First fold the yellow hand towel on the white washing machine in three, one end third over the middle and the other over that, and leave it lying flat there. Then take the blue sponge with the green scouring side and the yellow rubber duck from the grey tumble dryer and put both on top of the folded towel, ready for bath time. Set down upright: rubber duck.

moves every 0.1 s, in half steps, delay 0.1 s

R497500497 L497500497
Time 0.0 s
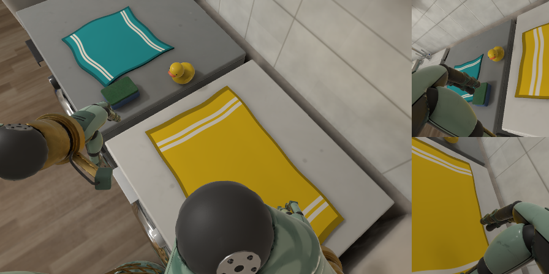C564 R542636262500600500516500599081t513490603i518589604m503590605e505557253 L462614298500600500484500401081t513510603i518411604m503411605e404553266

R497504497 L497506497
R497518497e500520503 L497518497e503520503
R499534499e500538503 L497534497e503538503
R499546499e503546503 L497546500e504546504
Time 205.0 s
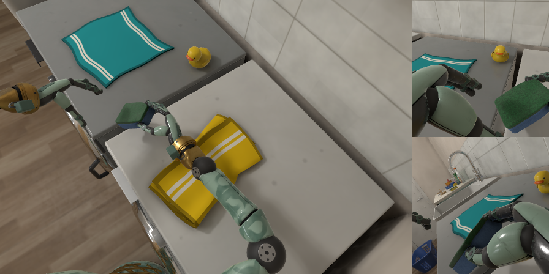C564 R468655331404523519519499598051t513534604i519596601m503599604e535642253 L439645336567573486479500402081t513507604i518414605m503415605e376616271

L500500497
hold
R499498499501502499500
R505492510507506490500
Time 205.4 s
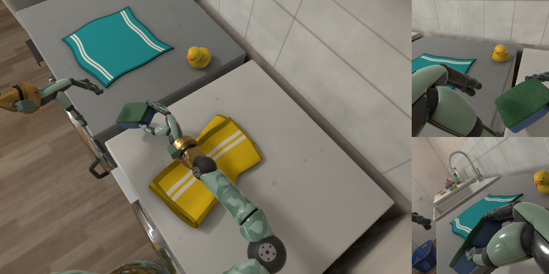C564 R469655331405523519519499598051t513534604i519596601m503599604e535641253 L439645336567573485479500402081t513507604i518414605m503415605e376616271

R511488521512510478500
R514484526516512474500
R515484528516514474500
R517484526516514474500
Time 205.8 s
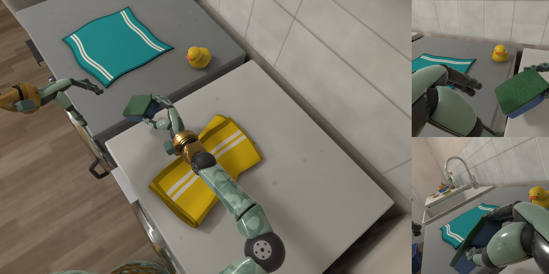C564 R471653336410533527524489596051t513534604i519596601m503598604e532634254 L439645336566573485479500402081t513507604i518414605m503415605e376616271

R517484526516514474500
R517484526516514474500
R515484528517514475500
R515486528517516475500
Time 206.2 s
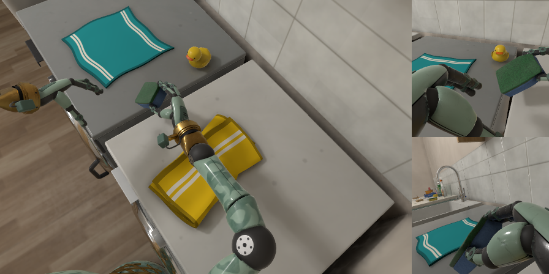C564 R476650344423547542531470590051t513534604i519596601m503598604e523622256 L439645336566573485479500402081t513507604i518414605m503415605e376616271

R517488526516516474500
R517488526516514474500
R517490529517514472500
R517494529517514472500
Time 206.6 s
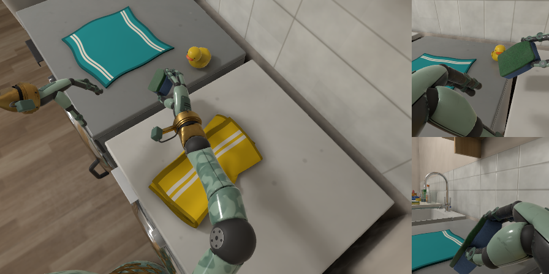C564 R480647351438555556532453582051t513534604i519596601m503598604e512616258 L439645336567573485479500402081t513507604i518414605m503415605e376616271

R517496526516514474500
R517496526514514475500
R517498526516514474500
R517500526517514475500
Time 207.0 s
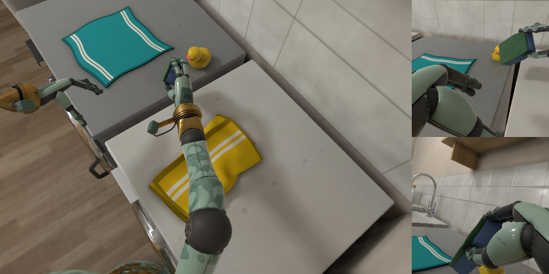C564 R484647357454558567530439574051t513534604i519596601m503598604e505615261 L439645336567573485479500402081t513507604i518414605m503415605e376616271

R517502529517514475500
R517504529516514474500
R518504527516514474500
R517504526516514474500
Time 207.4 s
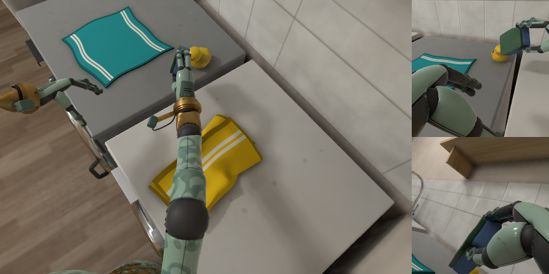C564 R489647366475556579522424561050t513534604i519596601m503598604e495621267 L438645336567573485479500402081t513507604i518414605m503415605e376616271

R517504526517514475500
R518504527517514475500
R520506526516514474500
R518506525516514474500
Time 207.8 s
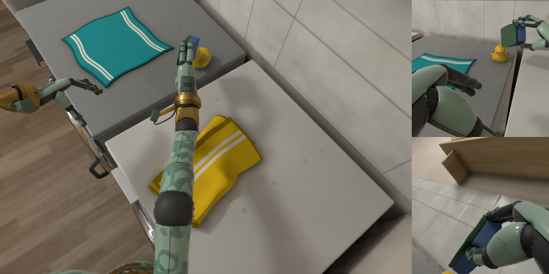C564 R493647372492550586513415551050t513534604i519596601m503598604e492628271 L438645336567573485479500402081t513507604i518414605m503415605e376616271

R515506522516514477500
R509504511509508487500
R503500497504502496500
R504498490
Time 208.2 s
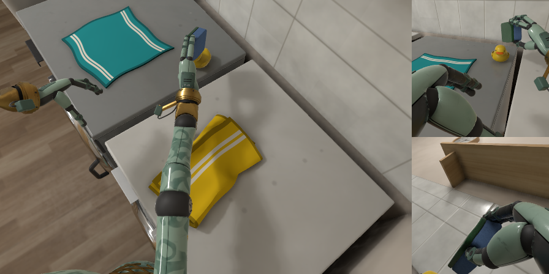C564 R496649378506542591503409542050t513534604i519596601m503598604e491641275 L438645336567573485479500402081t513507604i518414605m503415605e376616271

hold
hold
hold
R500500492
R498504493500498500500
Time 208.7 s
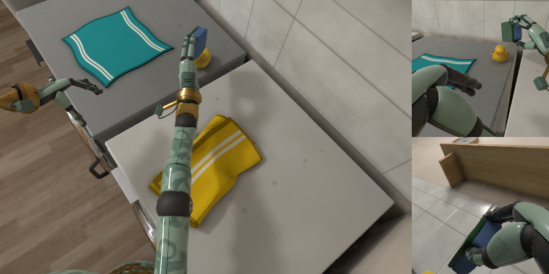C564 R496648378507541591502409541050t513534604i519596601m503598604e491642275 L438645336567573485479500402081t513507604i518414605m503415605e376616271

R496506496499496501500
R496508496499494501500
R494510495500494503500
R497514492
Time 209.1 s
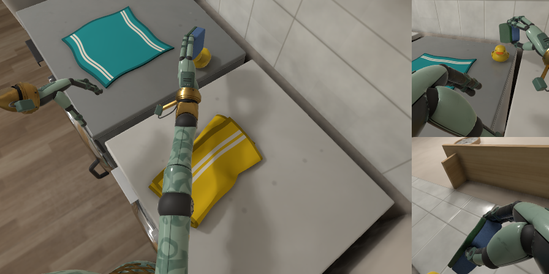C564 R495650379504542591502409542050t513534604i519596601m503598604e492645275 L438645336567573485479500402081t513507604i518414605m503415605e376616271

R501514490
R502512489
R501510487
hold
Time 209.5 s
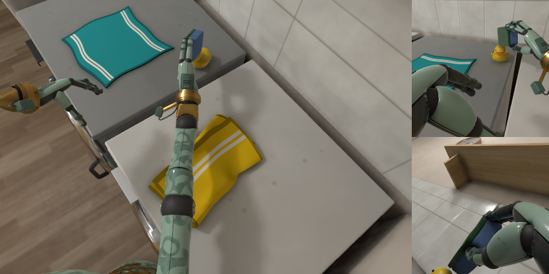C564 R494653380502542591502409542050t513534604i519596601m503598604e493650276 L438645336567573485479500402081t513507604i518414605m503415605e376616271

hold
hold
hold
R499502489500500497500
R499504489500498497500
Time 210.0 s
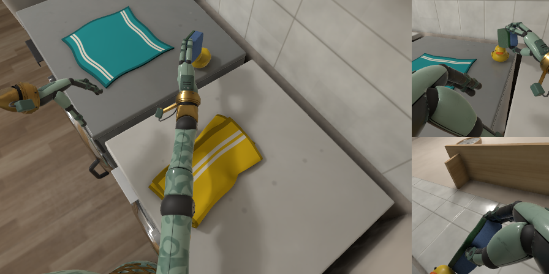C564 R494654380503542591502409542050t513534604i519596601m503598604e493650276 L438645336567573485479500402081t513507604i518414605m503415605e376616271

R498506487
R499506483
R498506482
R498508482
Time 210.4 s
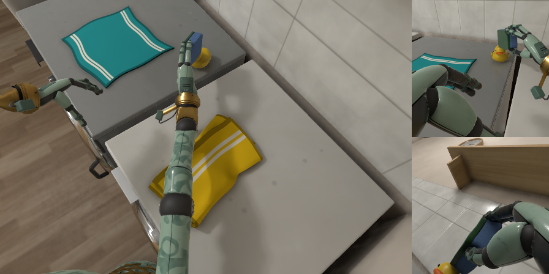C564 R494655379502542591500409542050t513534604i519596601m503598604e492648276 L438645336567573485479500402081t513507604i518414605m503415605e376616271

R498506482
R498504482
R499502483
R499502483
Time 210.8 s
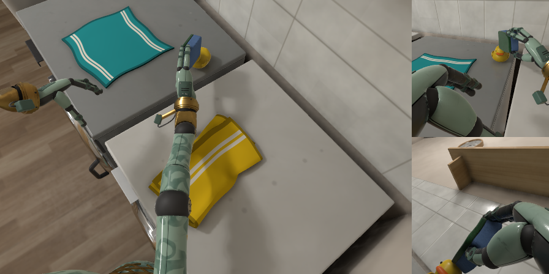C564 R493657376502541591500409541051t513534604i519596601m503599604e490642275 L438645336567573485479500402081t513507604i518414605m503415605e376616271

R498502482
R496498483
R498498487
hold
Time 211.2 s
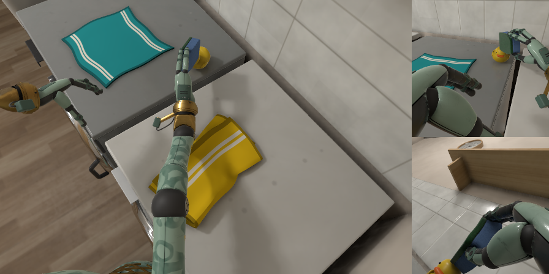C564 R492657374502542591500409542051t513534604i519596601m503599604e489639274 L438645336567573485479500402081t513507604i518414605m503415605e376616271

hold
hold
hold
hold
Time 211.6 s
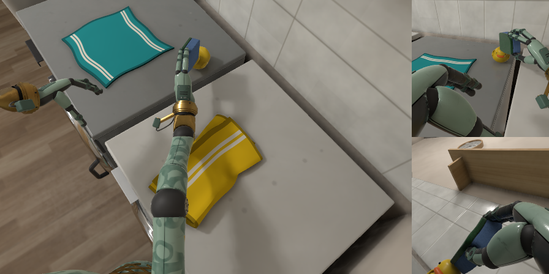C564 R492657374502542591500409542051t513534604i519596601m503599604e489639274 L438645336567573485479500402081t513507604i518414605m503415605e376616271

R504500493
hold
hold
hold
R501496493494500503500
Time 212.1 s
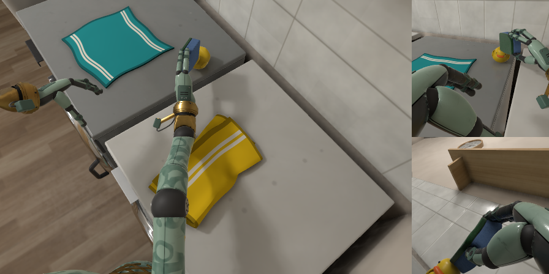C564 R492657374502542591500409542051t513534604i519596601m503599604e489639274 L438645336567573485479500402081t513507604i518414605m503415605e376616271

R501492493487500505500
R501488493485500505500
R501490493485500505500
R501492493485500508500
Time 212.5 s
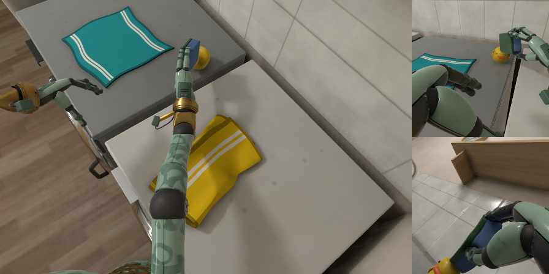C564 R492655374501550587503413550051t513534604i519596601m503599604e489635273 L438645336567573485479500402081t513507604i518414605m503415605e376616271

R501492493485500508500
R501492493486500506500
R501492493487500505500
R501494493492500503500
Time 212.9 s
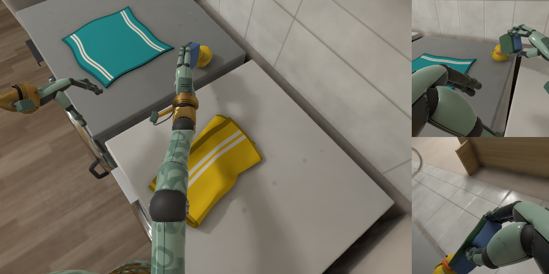C564 R492654373498559581507420559050t513534604i519596601m503598604e490631272 L438645336567573485479500402081t513507604i518414605m503415605e376616271

hold
hold
R501500496
hold
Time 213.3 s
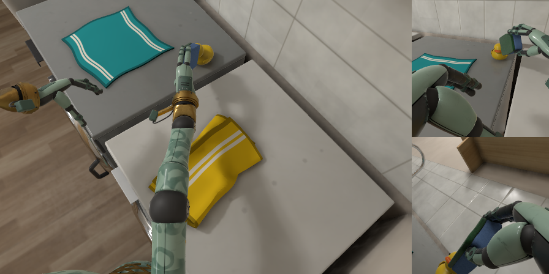C564 R492654373498561579508421561050t513534604i519596601m503598604e490630271 L438645336567573485479500402081t513507604i518414605m503415605e376616271

hold
R496496480495496514500
R491492465491492527500
R488488459489490533500
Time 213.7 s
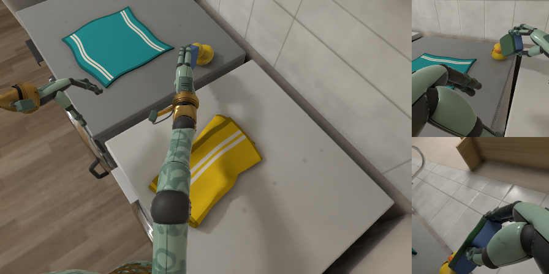C564 R491653370489563577514424564050t513534604i519596601m503598604e492625269 L438645336567573485479500402081t513507604i518414605m503415605e376616271

R485488460489488533500
R487490461490488534500
R486492462490490534500
R486494462489490533500
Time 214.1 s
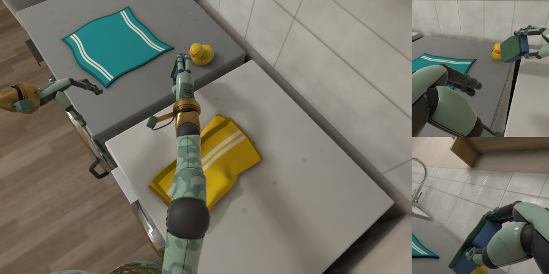C564 R488651363470563571526434570050t513534604i519596601m503598604e498619265 L438645336567573485479500402081t513507604i518414605m503415605e376616271

R486496462489488533500
R486496462489488533500
R486498462490488532500
R486500462490488532500
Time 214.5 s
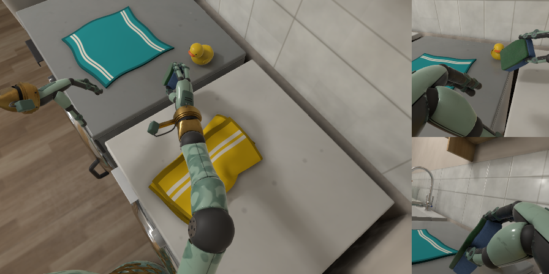C564 R483650354446558561535449579050t513534604i519596601m503598604e510616260 L439645336567573485479500402081t513507604i518414605m503415605e376616271

R486502462489490533500
R484504464489490533500
R484506464490488534500e539522493
R484508464490488534500e539528493
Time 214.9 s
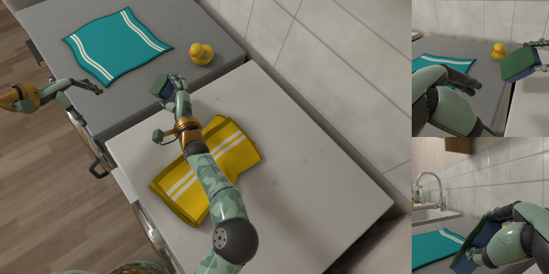C564 R479650346428546552540465585050t513534604i519596601m503598604e519619256 L439645336567573485479500402081t513507604i518414605m503415605e376616271

R483508463489488533500e541534494
R483508463490490532500
R483510463490490532500
R483510463489488533500
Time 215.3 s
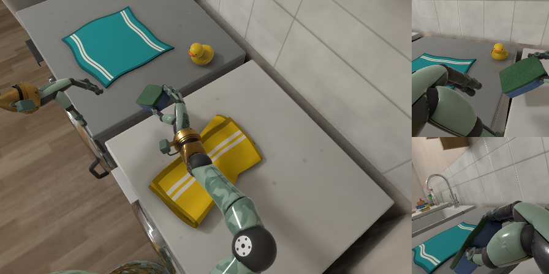C564 R475652338415530543540482590050t513534604i519596601m503598604e527625254 L439645336567573485479500402081t513507604i518414605m503415605e376616271

R483510463489488533500
R483510463492488533500
R483508465491490530500
R491504478494494519500
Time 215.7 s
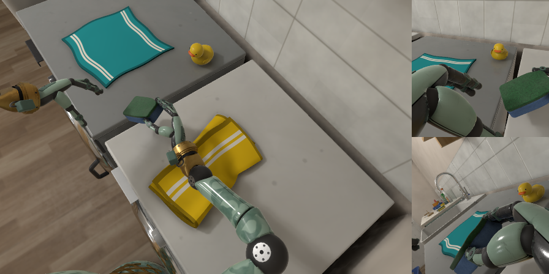C564 R472654332407513535535497594050t513534604i519596601m503598604e533632252 L439645336567573485479500402081t513507604i518414605m503415605e376616271

hold
hold
hold
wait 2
R496498499
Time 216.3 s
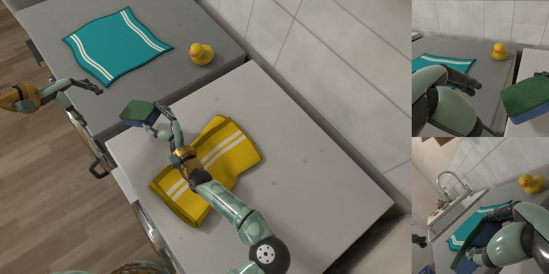C564 R471654330406509533533501594050t513534604i519596601m503598604e535635251 L439645336567573485479500402081t513507604i518414605m503415605e376616271

hold
hold
hold
L516502506495506487500
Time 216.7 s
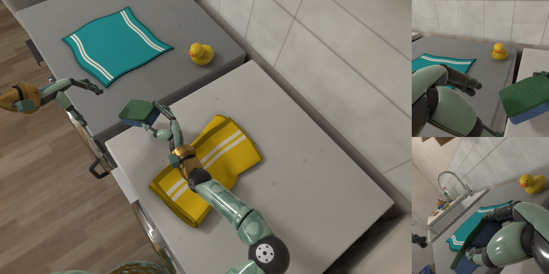C564 R471654330406509533533500594050t513534604i519596601m503598604e534634252 L439645336566573485479500402081t513507604i518414605m503415605e376616271

L530506514489510476500
L536508520486512474500
R497500497 L536506520487512472500
L536506517487512472500
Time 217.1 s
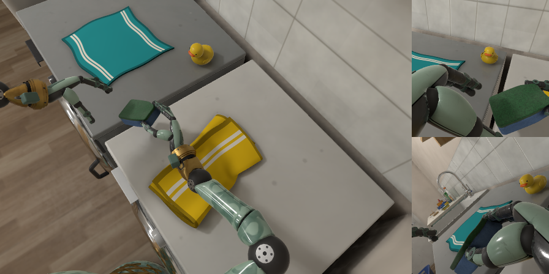C564 R471654330406509533534501594050t513534604i519596601m503598604e534634252 L444646339574562476472496404081t513507604i518414605m503415605e379622278

L536506514487512472500
L539510514487512472500
L539516511489510474500
L540534501492508479500
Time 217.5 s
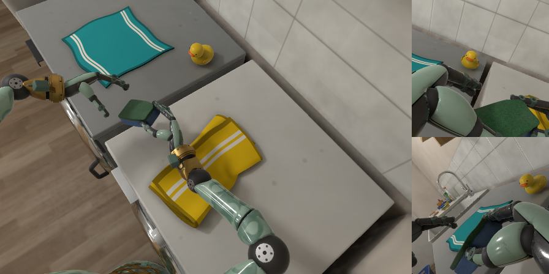C564 R471654330406509533534500594050t513534604i519596601m503598604e534634252 L454647343583540461461494408081t513507604i518414605m503415605e391636288

L536550490494506486500
L528548485
L518538484
L506520487
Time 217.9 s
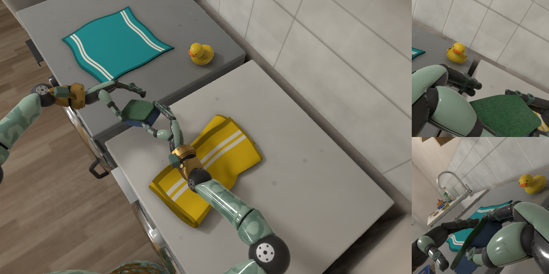C564 R471654330406509533533501594050t513534604i519596601m503598604e534634252 L461656343584532457457493410081t513507604i518414605m503415605e393642289

L500506492
hold
hold
Lt500497500i500503500m500505500
Lt500489500i500511500m500512500
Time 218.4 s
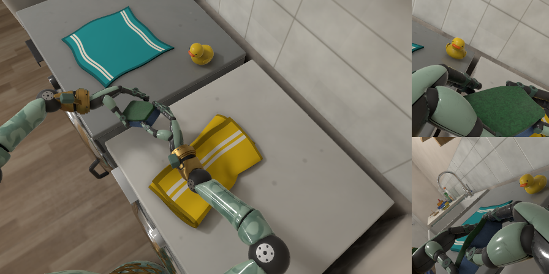C564 R471654330406509533533500594050t513534604i519596601m503598604e534634252 L462658342585532457457493410081t513507604i518415605m503415605e392643289

Lm500513500
Lt500490499i500510499m500512500
Lt500493499i500510500m500510500
Lt500489500i500505500m500505500
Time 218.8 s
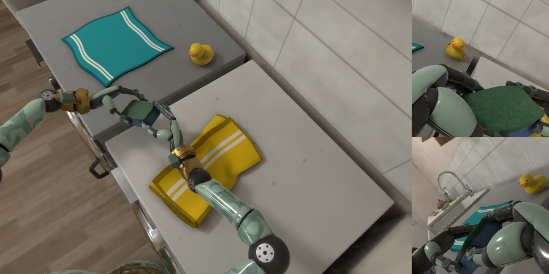C564 R471654330406509533533500594050t513534604i519596601m503598604e534634252 L462658342585532457457493410059t513498604i518427605m503427605e392643289

Lt500493500i500505500m500505500
Li500504500m500504500
Lt500497500i500502500m500502500
Lt500495500i500503500m500502500
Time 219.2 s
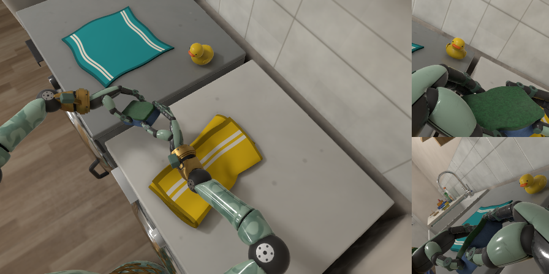C564 R471654330406509533533501594050t513534604i519596602m503598604e534634252 L462658342585532457457493410051t513494604i518431606m503431606e392643289

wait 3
Li500503500m501503499
L498500493
hold
Lm500502500
Lt499495500
hold
Rt500496501i500502499m501506498
Rt502497500i501502499
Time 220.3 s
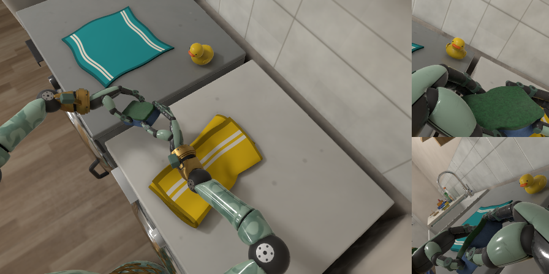C564 R471654330406509533533501594052t513533604i519596601m503599604e534634252 L463658342585532457457493410050t513494604i518432606m504431605e392643289

Rt503497500i501502499m501506497
Rt502497500i501502499m500506497
Rt501497500i500502499m500506497
Rt500496500i500502499m500505497
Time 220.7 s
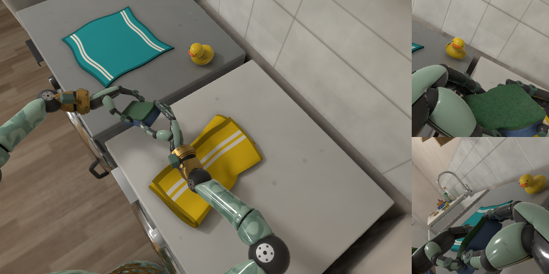C564 R471654330406509533533500594062t515528605i520599600m504606601e534634252 L463658342585532457457493410050t513494604i518432606m504431605e392643289

Rt500496500i500502499m500504498
Rt499495500i500502499m500503499
Rt499493500i500502498
Rt498492500i500502498m500502499
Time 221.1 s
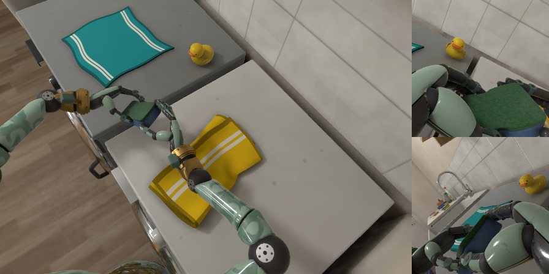C564 R471654330406509533533500594072t514522605i520601598m504612598e534634252 L462658342585532457457493410050t513494604i518432606m504431605e392643289

Rt498491500m500502499
Rt499491500m500502499
Rt499492500
hold
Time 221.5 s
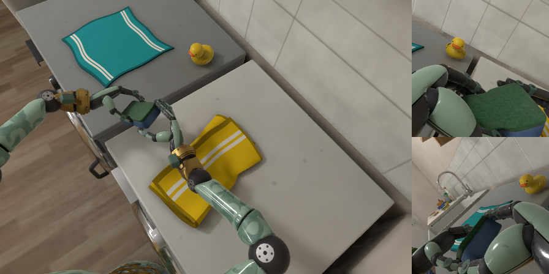C564 R471654330406509533533500594081t513512605i520600599m504614597e534634252 L462658342585532457457493410050t513494604i518432606m504431605e392643289

R497490497t500498500e499498504 L498492493e506498503
R497476497t500500499e499484504 L498476493e506484503
R498460496e499468504 L497462494e509470502
R498450496t500501500e497458503 L497450494e510460501
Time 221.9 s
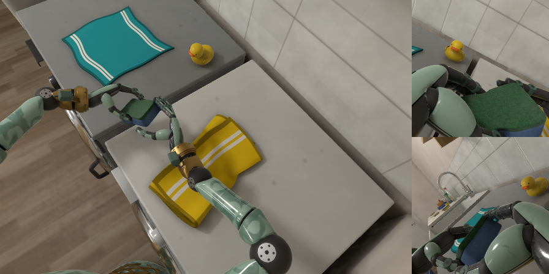C564 R471649330406509533533501594081t513511604i519600599m504614597e535630252 L462653342585532457457493410050t513494604i518432606m504431605e392638289

R496446496t500501500e496456504 L498446493e510456501
R496450496e497460506 L498452493e510460501
R497456497t500500499e497462506 L500456494e510462501
R499458499t500499500e497462506 L498458496e510462501
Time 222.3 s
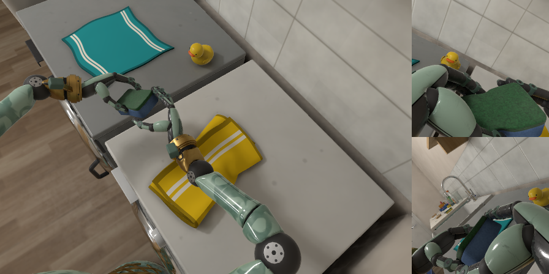C564 R471639330406509533533500594081t513511604i519600599m504614597e534622251 L462644342585532457457493410050t512494604i518432606m504431605e392630289

R498460496t500500499e497464506 L497460494e509464502
R497468494t500501500e499470507 L498468493e506470503
Re498486509 L498484493e509484502
R497496497t500501500
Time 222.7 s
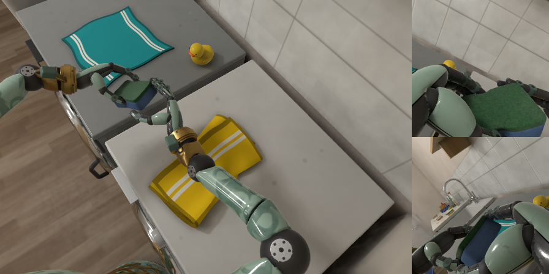C564 R471631330406509533534500594081t513512604i519600599m504614597e535612252 L462636342585532457457493410050t512494604i518432606m504431605e392620289

hold
hold
hold
R504496493 L476510502501498501500
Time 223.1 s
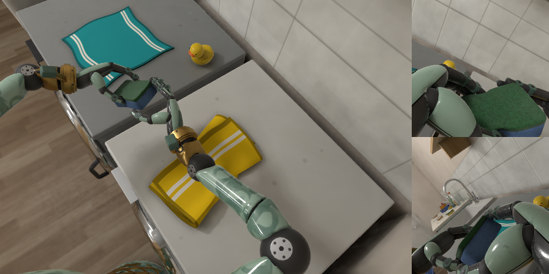C564 R471631331406509533533500594081t513512604i520601599m504614597e534612252 L462636342585532457457493410050t513494604i518432606m504431605e392620289

R515498489499500499500 L454520509503494503500
R533506479494504492500 L451520506505488510500
R547514470489508482500 L455518499509482517500
R544520467486512477500 L460514493509478519500
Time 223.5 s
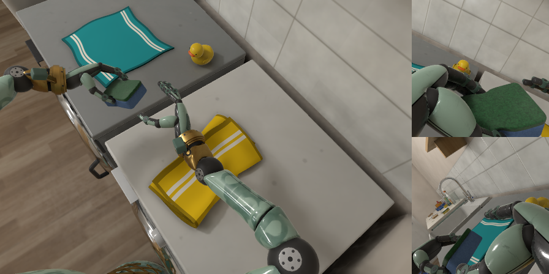C564 R477633328407514535536502593081t513512604i519601599m504614597e537612248 L454640345585537464463494407050t513494604i518432606m504431605e387621288

R533526470485514472500 L466512490509478519500
R526530475483514471500 L469514493509478519500
R526530478482514470500 L469514496509478519500
R526530478482516470500 L469514496509480519500
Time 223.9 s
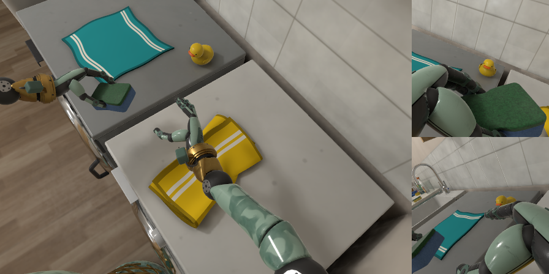C564 R486640322418540541547505588081t513512604i519601599m504614597e533596241 L446644344583553484483497402050t513494604i518432606m504431605e376611282

R526530478482516470500 L469512496509480519500
R526532478482514470500 L470512494509478519500
R524532476483514471500 L473512494509480519500
R524530476483516471500 L483506495505488513500
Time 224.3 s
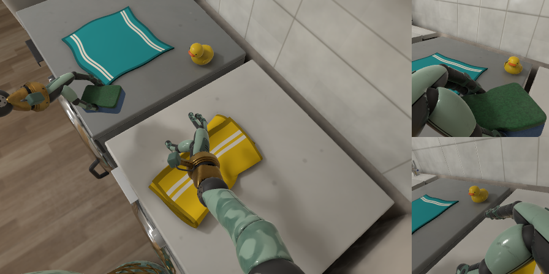C564 R492648317434562543558505582081t513512604i519601599m504614597e520584240 L439648344576565501498503400050t513494604i518432606m504431605e375602278

R525530479482516470500 L494502497502496504500
R525532479480514471500
R525532479482514473500 L500500497
R523532478483514471500
